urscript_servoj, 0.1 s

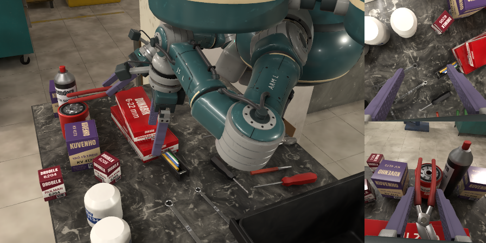R joints 48 10 -59 86 -151 50 20, 475 89 157, 61 57 -55, 68 -73 0, 40. L joints -34 79 49 142 89 -95 -106, 235 295 204, 21 -5 -98, 49 -86 15, 80. Torso joints 657. Camera -33 851 669, 28 -77 -57, -93 -36 2
servoj([0.8371, 0.1726, -1.0242, 1.5049, -2.6379, 0.8700, 0.3466]) # right
rq_move(129) # right
servoj([-0.5984, 1.3740, 0.8485, 2.4721, 1.5457, -1.6611, -1.8466]) # left
rq_move(0) # left
set_torso([0.657])

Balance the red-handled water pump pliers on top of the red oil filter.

servoj([0.8708, 0.0744, -1.0293, 1.3877, -2.6718, 0.8496, 0.3526]) # right
rq_move(159) # right
servoj([-0.5984, 1.3731, 0.8480, 2.4713, 1.5467, -1.6595, -1.8476]) # left
